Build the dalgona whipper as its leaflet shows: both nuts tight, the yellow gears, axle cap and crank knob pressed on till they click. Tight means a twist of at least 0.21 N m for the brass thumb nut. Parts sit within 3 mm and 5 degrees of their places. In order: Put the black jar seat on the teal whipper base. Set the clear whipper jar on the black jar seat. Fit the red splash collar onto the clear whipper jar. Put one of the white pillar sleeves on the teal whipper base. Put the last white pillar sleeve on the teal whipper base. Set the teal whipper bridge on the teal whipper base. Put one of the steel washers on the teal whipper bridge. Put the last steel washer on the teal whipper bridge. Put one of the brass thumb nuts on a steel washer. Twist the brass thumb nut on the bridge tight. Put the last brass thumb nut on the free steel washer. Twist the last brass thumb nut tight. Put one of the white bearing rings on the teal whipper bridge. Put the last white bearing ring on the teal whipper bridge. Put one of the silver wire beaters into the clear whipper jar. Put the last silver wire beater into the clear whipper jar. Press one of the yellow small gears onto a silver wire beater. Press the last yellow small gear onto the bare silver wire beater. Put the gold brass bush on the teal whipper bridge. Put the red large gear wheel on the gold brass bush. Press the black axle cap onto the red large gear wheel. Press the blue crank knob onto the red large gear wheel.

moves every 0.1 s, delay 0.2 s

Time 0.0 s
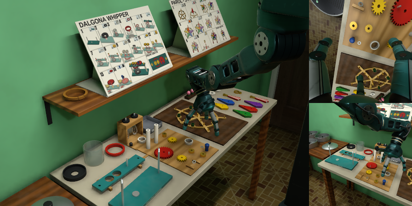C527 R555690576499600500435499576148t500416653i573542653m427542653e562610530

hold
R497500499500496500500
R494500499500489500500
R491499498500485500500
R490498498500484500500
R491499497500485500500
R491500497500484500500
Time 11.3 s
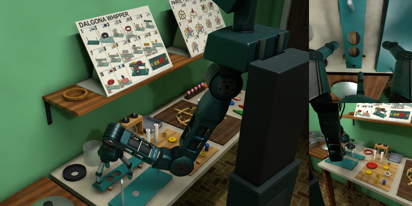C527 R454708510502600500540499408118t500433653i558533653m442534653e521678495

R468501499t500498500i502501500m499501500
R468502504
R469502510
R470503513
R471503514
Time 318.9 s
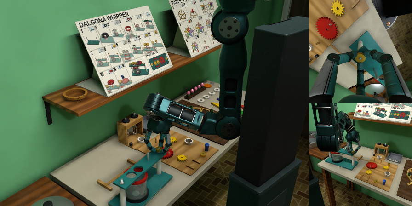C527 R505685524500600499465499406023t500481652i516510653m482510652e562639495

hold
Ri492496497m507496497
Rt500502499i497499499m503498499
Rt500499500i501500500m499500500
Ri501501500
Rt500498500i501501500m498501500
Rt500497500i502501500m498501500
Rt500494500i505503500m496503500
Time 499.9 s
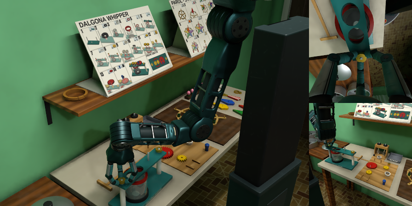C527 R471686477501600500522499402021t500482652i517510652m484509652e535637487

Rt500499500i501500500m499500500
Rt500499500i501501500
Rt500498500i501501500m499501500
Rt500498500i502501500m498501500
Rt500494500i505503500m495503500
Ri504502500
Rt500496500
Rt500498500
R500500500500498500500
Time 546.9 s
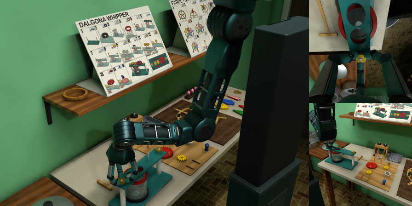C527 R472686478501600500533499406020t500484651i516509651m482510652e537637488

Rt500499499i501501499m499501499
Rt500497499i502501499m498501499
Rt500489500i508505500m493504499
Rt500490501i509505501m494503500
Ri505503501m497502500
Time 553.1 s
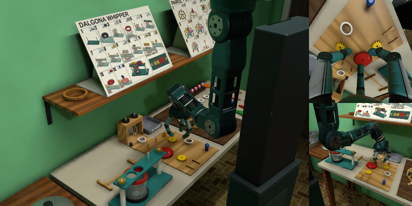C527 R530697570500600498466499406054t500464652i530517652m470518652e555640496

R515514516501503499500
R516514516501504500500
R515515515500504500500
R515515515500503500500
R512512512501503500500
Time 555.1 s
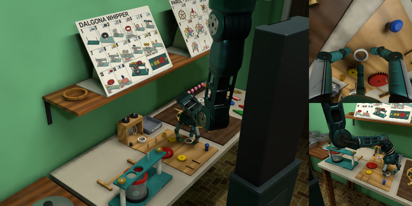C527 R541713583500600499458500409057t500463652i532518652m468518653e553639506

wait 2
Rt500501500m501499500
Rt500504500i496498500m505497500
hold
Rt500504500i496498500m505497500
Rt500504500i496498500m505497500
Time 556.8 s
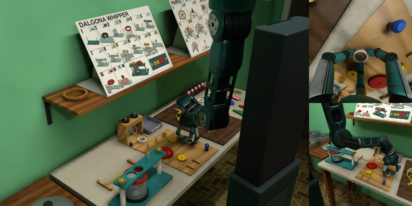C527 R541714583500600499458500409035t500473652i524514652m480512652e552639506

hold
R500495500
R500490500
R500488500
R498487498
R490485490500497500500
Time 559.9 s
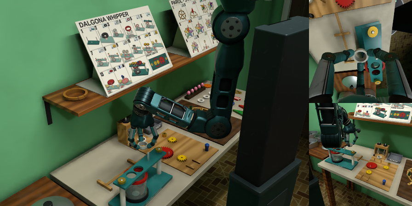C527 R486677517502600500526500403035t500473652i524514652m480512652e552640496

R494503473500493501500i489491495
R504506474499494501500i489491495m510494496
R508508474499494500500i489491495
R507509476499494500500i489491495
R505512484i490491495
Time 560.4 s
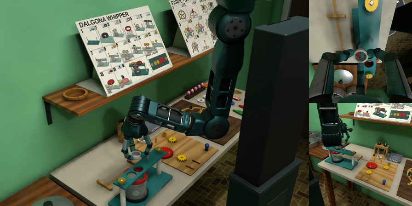C527 R483679502501600500539500408035t500473652i524514652m480512652e552640496

R503512492i490491495
R501507497i490491495
Ri490491495
Ri490491495
Ri490491495
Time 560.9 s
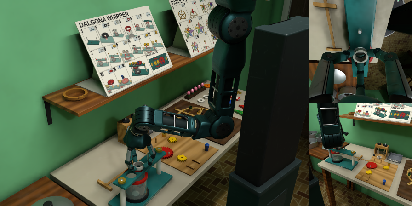C527 R485684496501600500543499410035t500473652i524514652m480512652e554640496

Ri490491495
R500501501i490491495
R499502501i490491495
R499502501i490491495
R500502501i490491495
R500502501i490491495
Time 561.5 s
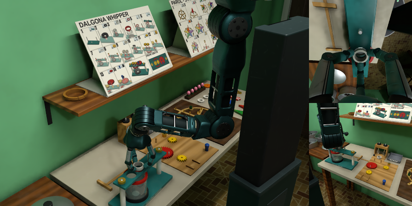C527 R485684496501600500543499410035t500473652i523514652m480512652e554640496

R500502500i490491495
R500502500i490491495
R500502500i490491495
R500502500i490491495
R500502500t500508497i490494496m510494495
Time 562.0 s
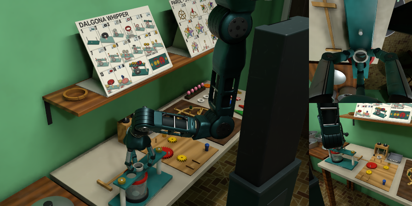C527 R485686496501600500543499410032t500474651i522513651m481511652e555640496

R500502500
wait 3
Rt500504499i495497498m504498498
Rt500499500i499500500m501500500
Ri501500500m499500500
Rt500498500i501501500m499501500
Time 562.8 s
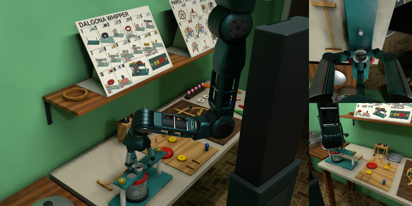C527 R484686496501600500543499410031t500475651i522513651m482510651e555640496

Rt500498500i502501500m498501500
Rt500497500i502501500m498501500
Rt500494500i506504500m491505500
Rt500494501i506503501m491505501
Rt500495501m492505501
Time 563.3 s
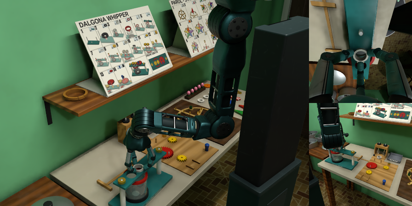C527 R485686496501600500543499410040t500470651i525515651m478513651e555640496

hold
R500497501i502501501
R500492501
R500486502
R501481504
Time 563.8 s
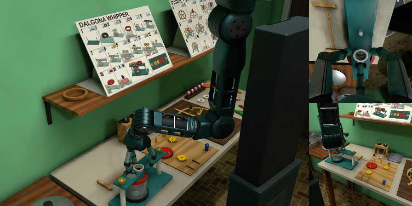C527 R485685497501600500543499410053t500465652i530517653m470517652e555640496

R501484504
R500492501
R500498500
hold
hold
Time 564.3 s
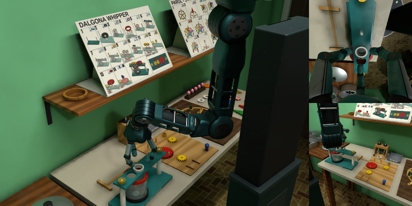C527 R485679498501600500543499410053t500465652i530518653m470517652e554640496

R496495514502504501500
R492490529503508503500
R490489534503510504500
R490491533503511504500
R497498534502510504500
R505505535502510504500
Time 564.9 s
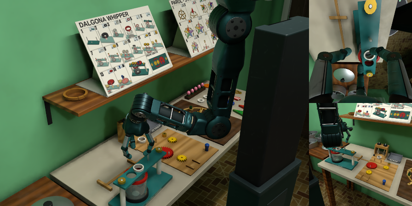C527 R481675509497600503532504405053t500465652i530518653m470517652e551640496

R511509535502510504500
R512509536502510504500
R511509536503510504500
R510510536503510504500i499499499
R509514535502509503500t500504499i494497498m504497499
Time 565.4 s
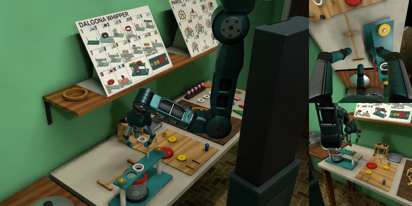C527 R484678529491599507513508401053t500465652i530518653m470517652e555640496

R509519534501508503500t500501500i499499500m501500500
R509521536501508503500t500503499i497498499m503498499
R510521537501508503500t500499501i502501501m499501501
R511520536501507502500
R511520534501507502500
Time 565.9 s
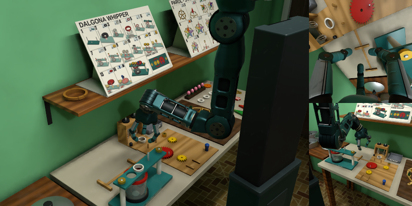C527 R489687548486599510496510401047t500468652i527516652m473516651e556640496

R507517532501506501500
R502515530501504501500
R500514529500503500500
R500513528
R502511530500502499500
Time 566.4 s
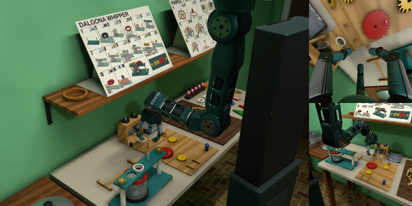C527 R493697566485598512485510402050t500466653i529517652m471517653e550639501

R502511529500503499500
R498510521499502499500
R494509511499501499500
R492508506499500498500
R492507505499500498500
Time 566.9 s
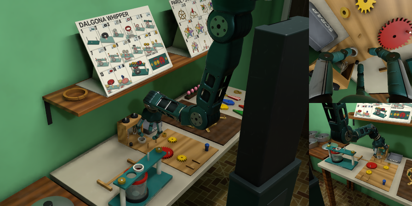C527 R492703580487599510482508402050t500466653i529517652m471517653e542638510

R491508506498500498500
R492508505498500498500
R495505503
R498502501
hold
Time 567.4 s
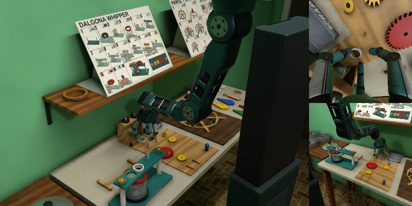C527 R488707582490599507482506402050t500466653i529517652m471517653e536635515

hold
hold
R499502501500500499500
R498504502
R497504503499500499500
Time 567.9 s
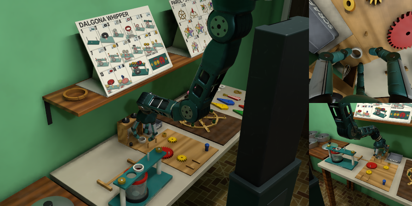C527 R488708582490599508482506402050t500466653i529517652m471517653e536635516

R497504503
R497504503
R497504503500500499500
R497503503499500499500
R497504503
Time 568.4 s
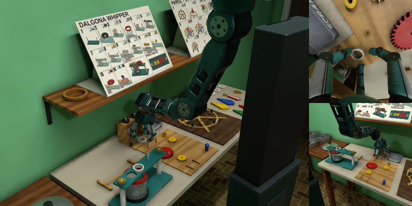C527 R487710584492599507482505402050t500466653i529517652m471517653e533634519

R498505502499500499500
R498505502
R499505501
R499505501500500499500
R499505501
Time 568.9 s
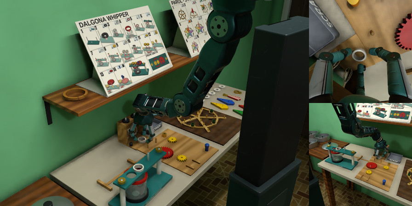C527 R485713585494600505482504402050t500466653i529517652m471517653e530632521

R499505500
R500503500499500500500
hold
hold
Rt500502500i499499500m501499500
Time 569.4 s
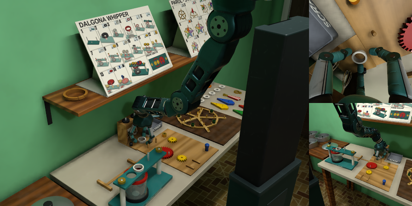C527 R485715585495600504482503402050t500466653i529517652m471517653e528631523

Rt500506500i496497500m505497500
hold
Rt500506500i496497500m505497500
Rt500506500i496497500m505497500
Rt500506500i496497500m505497500
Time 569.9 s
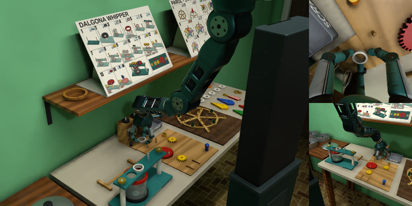C527 R485715585495600504482503402040t500473653i525514652m476514653e528631523

Rt500502499i498499499m502499499
Rt500505497i494496497m507496497
Rt500509496i489494495m511494495
Rt500511496i487493495m513492494
Rt500510496
Ri488493495
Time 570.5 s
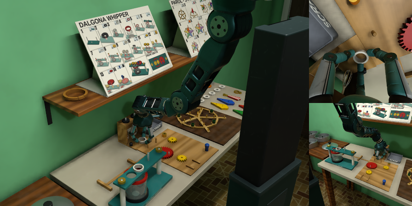C527 R485715585495600504482503402035t500475652i523513652m478513652e528631523

hold
hold
R501497500501500500500
R502494500501500501500
R502492498501500502500
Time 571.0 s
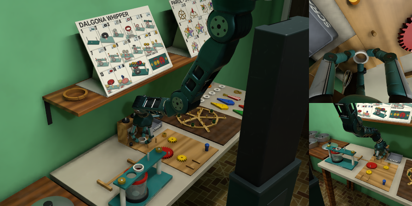C527 R485714586494600505482504402035t500476652i523513652m478513652e529631523

R502491498501500502500
R503489497502500502500
R505488496503500503500
R506487494503500503500
R507486494503500503500
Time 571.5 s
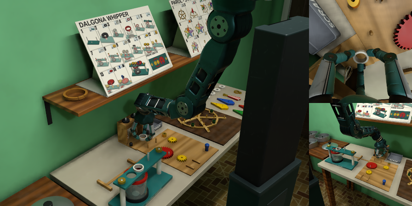C527 R486709584490599508482506402035t500476652i523513652m478513652e534634517

R509486491503499503500
R512486488502498503500
R513487485502498503500
R512486483502498502500
R505485476501496501500
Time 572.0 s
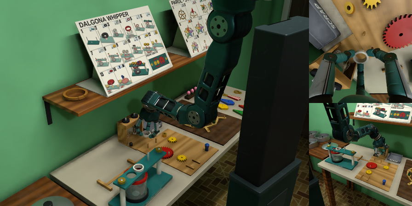C527 R492701579484598513484510402035t500476652i523513652m478513652e544638507

R498484471500494500500
R494484467499494499500
R492484467498494499500
R491484467498494499500
R491484467499494499500
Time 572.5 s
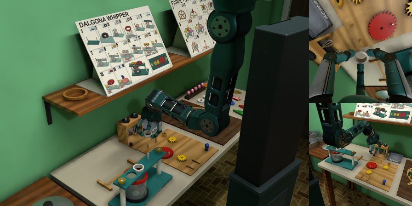C527 R491692563483598512493510401035t500476652i523513652m478513652e553640499

R493484467499494499500
R494484467498493499500
R491487467498492499500
R486490467499491498500
R485492467499490498500
